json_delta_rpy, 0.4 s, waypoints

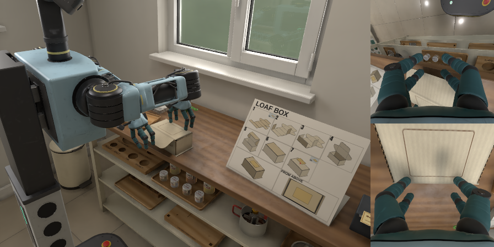R 530 -2 92, -1 0 -100, -8 100 0, 80, tips 19 -48 131, 19 48 131, -19 48 132, -19 -48 132. L 329 -7 62, 9 -41 -91, -4 91 -41, 34, tips 18 25 131, 19 -25 131, -19 -25 131, -19 26 132. Base. Camera -220 -857 718, 59 65 -48, 75 -66 2

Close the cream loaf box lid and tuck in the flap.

{"right": {"position": {"x": 0.6, "y": -0.3, "z": -5.9}, "rotation": {"roll": -0.1, "pitch": -0.4, "yaw": 0.0}, "grip": 0.74, "thumb": {"thumb_x": -0.9, "thumb_y": -0.9, "thumb_z": 0.1}, "index": {"index_x": 0.0, "index_y": 1.6, "index_z": 0.4}, "middle": {"middle_x": 0.0, "middle_y": -0.4, "middle_z": -0.1}, "ring": {"ring_x": 0.0, "ring_y": -0.4, "ring_z": 0.0}}, "left": {"position": {"x": 16.9, "y": 0.0, "z": 23.9}, "rotation": {"roll": 0.0, "pitch": 0.1, "yaw": 0.0}, "thumb": {"thumb_x": 0.0, "thumb_y": -0.1, "thumb_z": 0.0}, "index": {"index_x": 0.0, "index_y": 0.1, "index_z": 0.0}, "middle": {"middle_x": 0.0, "middle_y": 0.7, "middle_z": -0.1}, "ring": {"ring_x": 0.0, "ring_y": 0.1, "ring_z": 0.0}}, "base": {"forward": 0.0, "left": -0.1, "turn_left": 0.0}}
